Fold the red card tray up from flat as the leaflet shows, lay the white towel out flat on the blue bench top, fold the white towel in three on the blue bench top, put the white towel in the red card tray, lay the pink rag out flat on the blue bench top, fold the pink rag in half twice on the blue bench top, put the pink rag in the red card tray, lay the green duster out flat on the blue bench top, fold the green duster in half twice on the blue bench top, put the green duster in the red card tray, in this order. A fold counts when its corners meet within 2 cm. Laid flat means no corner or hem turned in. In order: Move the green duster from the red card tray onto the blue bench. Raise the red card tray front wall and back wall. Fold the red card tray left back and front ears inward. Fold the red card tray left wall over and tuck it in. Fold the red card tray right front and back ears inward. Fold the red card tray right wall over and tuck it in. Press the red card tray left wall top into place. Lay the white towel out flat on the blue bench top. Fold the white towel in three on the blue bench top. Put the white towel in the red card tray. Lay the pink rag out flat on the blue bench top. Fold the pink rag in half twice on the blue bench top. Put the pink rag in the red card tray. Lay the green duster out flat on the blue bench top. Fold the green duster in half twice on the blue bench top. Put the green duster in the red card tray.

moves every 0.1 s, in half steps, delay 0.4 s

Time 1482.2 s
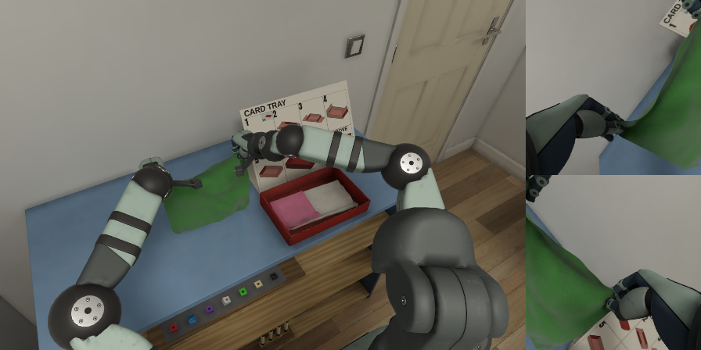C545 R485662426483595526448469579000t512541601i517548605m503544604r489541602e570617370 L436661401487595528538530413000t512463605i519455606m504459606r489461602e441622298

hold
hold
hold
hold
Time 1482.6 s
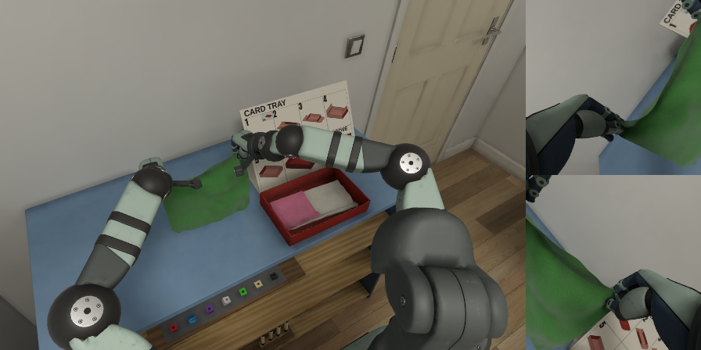C545 R484662426483595526448469579000t512541601i517548605m503544604r489541602e570617370 L436661401487595528538530413000t512463605i519455606m504459606r489461602e441622298

hold
hold
Le509490502
Le518476499
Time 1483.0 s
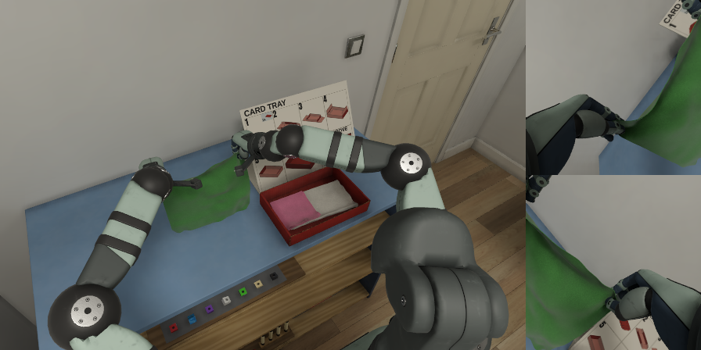C545 R484662426483595526448469579000t512541601i517548605m503544604r489541602e570617370 L436661401487595528538530413000t512463605i519455606m504459606r489461602e441622298

Le524470498
Le527470499
Le527470501
Le528472503
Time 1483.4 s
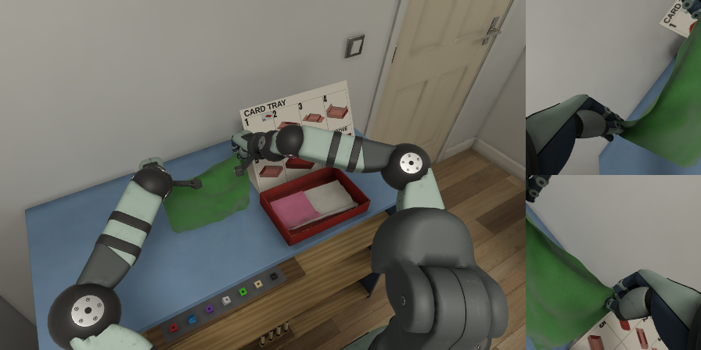C545 R484662426483595526448469579000t512541601i517548605m503544604r489541602e570617370 L436661401487595528538530413000t512463605i519455606m504459606r489461602e443619298

Le532474504
Le530478505
L501498498
hold
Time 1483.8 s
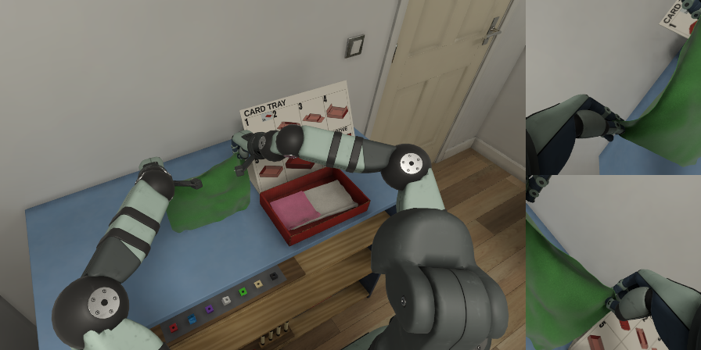C545 R484662426483595526448469579000t512541601i517548605m503544604r489541602e570617370 L436661401487595527538530413000t512463605i519455606m504459606r489461602e449612296

hold
hold
hold
R497514519510498506500 L494514518511510503500
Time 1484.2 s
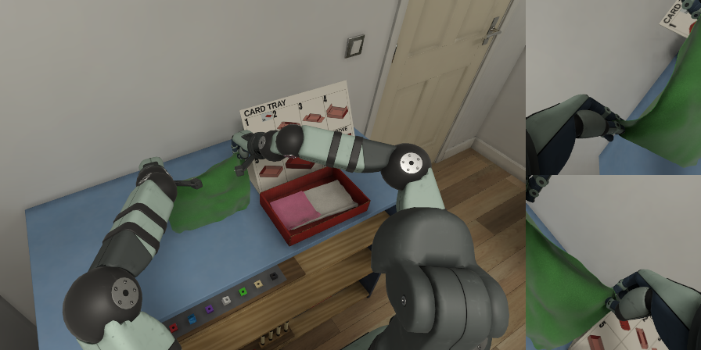C545 R485662426483595526448469579000t512541601i517548605m503544604r489541602e570617370 L436661401487595527538530413000t512463605i519455606m504459606r489461602e452609296

R489530540519496512500 L487532538522518507500
R489542548519498512500 L484544543523512509500
R491542539515500511500 L488544536518504508500
R499538519510500508500 L500540515
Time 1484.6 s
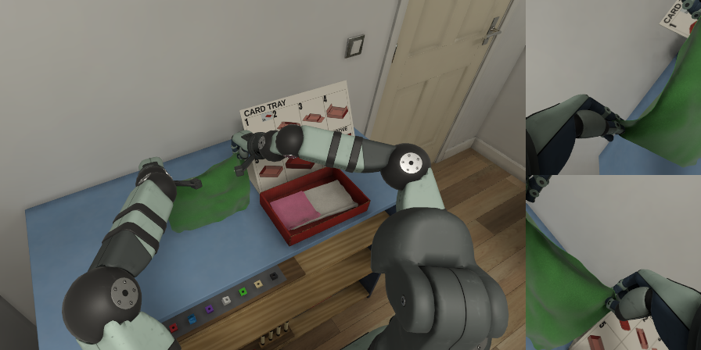C545 R484662426482595527448468579000t512541601i517548605m503544604r489541602e571618371 L436661402487595529537531413000t512463605i519455606m504459606r489461602e451610297

R507534494 L509536494
R515542469500500500500e513520511 L517542469
R523552453498500499500 L523552453498500499500
R528560446495500497500 L528558446
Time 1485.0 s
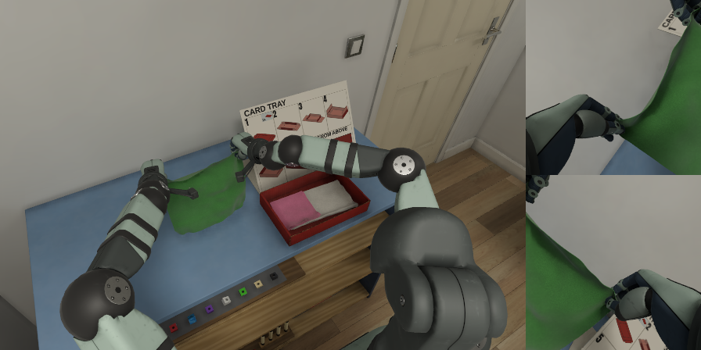C545 R481671436474589538450454573000t512541601i517548605m503544604r489541602e572625375 L433671411485589543528546416000t512463605i519455606m504459606r489461602e447618301

R529566441495500497500 L532562438496500499500
R531566436497500497500 L533562436495500497500
R535564435497500497500 L531562436495500497500
R535560435495500497500e511522510 L534562438496500499500
